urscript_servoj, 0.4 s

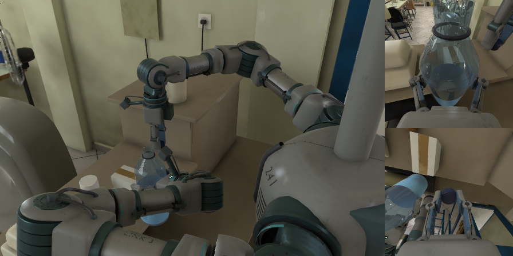R joints 107 34 -95 100 -76 92 -131, 476 -126 388, 0 0 -100, 28 -96 0, 32. L joints 95 18 -110 138 14 -102 112, 432 -7 352, 92 -18 -35, -20 -98 -1, 76. Torso joints 454. Base. Camera 0 489 901, 43 -74 -51, -87 -50 -1
servoj([1.8678, 0.5941, -1.6550, 1.7408, -1.3310, 1.6081, -2.2812]) # right
rq_move(170) # right
servoj([1.6616, 0.3085, -1.9256, 2.4055, 0.2446, -1.7802, 1.9519]) # left
rq_move(53) # left
set_torso([0.454])
set_base([0.000, 0.000, 0.0000])

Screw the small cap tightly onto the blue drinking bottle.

servoj([1.9858, 0.5198, -1.5951, 1.6559, -1.2085, 1.7189, -2.2643]) # right
rq_move(196) # right
servoj([1.6598, 0.3083, -1.9275, 2.4052, 0.2429, -1.7802, 1.9527]) # left
rq_move(78) # left
set_torso([0.455])
set_base([0.000, 0.000, -0.0003])
